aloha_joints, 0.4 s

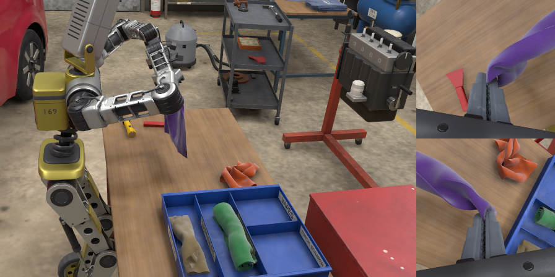R joints 111 26 -80 115 90 -100 44, 395 -50 350, 42 0 -91, 65 -70 30, 3. L joints 112 51 -80 125 93 -97 29, 395 171 350, 42 0 -91, -64 -71 -30, 2. Torso joints 433. Base. Camera 67 -1705 1130, 24 84 -49, 97 -23 7
[1.958, 0.891, -1.403, 2.190, 1.625, -1.696, 0.513, 0.02, 1.931, 0.448, -1.389, 2.016, 1.579, -1.737, 0.770, 0.02, 0.433, 0.000, 0.000, 0.000]

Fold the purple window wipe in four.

[1.921, 0.923, -1.415, 2.265, 1.599, -1.671, 0.555, 0.01, 1.898, 0.470, -1.403, 2.086, 1.563, -1.719, 0.818, 0.04, 0.433, 0.000, 0.000, 0.000]
